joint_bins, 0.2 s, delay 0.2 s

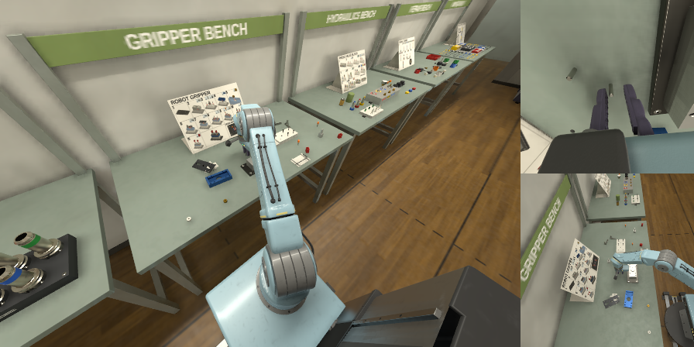R joints 26 58 2 65 -20 66 49, 655 -276 28, 0 0 -100, -100 1 0, 22. Torso joints 455. Base. Camera 3 135 662, 54 -42 -73, -62 -78 0

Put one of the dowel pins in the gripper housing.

128 128 128 128 128 128 128 78 128 128 128 128
